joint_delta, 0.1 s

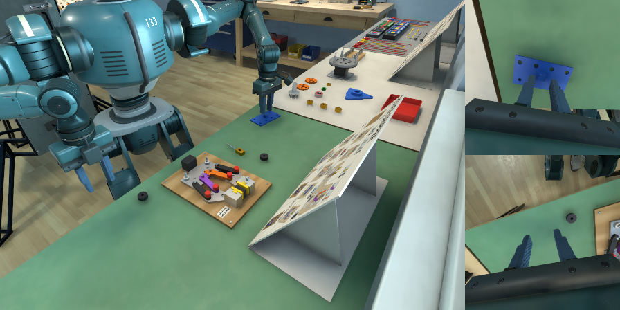R joints 93 63 -97 135 -92 86 -118, 320 -219 937, 0 0 -100, -16 99 0, 41. L joints 73 112 -98 136 -104 68 29, 216 420 863, 1 0 -100, 5 -100 0, 28. Torso joints 384. Base. Camera 873 -245 1352, -63 48 -61, 62 79 -2

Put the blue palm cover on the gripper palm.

L485483475488472469513500 B500500500
